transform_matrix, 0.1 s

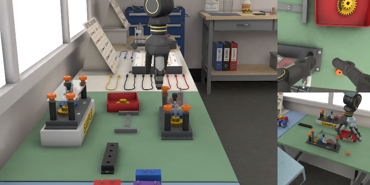R 646 -51 109, 1 0 -100, 35 -94 0, 33, tips 0 -28 175, 30 124 157, 0 28 178, -30 123 159. Base. Camera 284 1317 462, 29 -92 -27, -95 -30 -1
matrix: 0.937 0.350 0.005 0.646 0.350 -0.937 0.001 -0.051 0.005 0.001 -1.000 0.109; gripper: 0.033; thumb: 0.000 -0.028 0.175; index: 0.030 0.124 0.157; middle: 0.000 0.028 0.178; ring: -0.030 0.123 0.159
base: 0.000 0.000 0.000

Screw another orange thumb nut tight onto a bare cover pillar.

matrix: 0.935 0.355 0.001 0.626 0.355 -0.935 0.000 -0.067 0.001 0.001 -1.000 0.108; gripper: 0.030; thumb: 0.000 -0.026 0.174; ring: -0.030 0.125 0.157
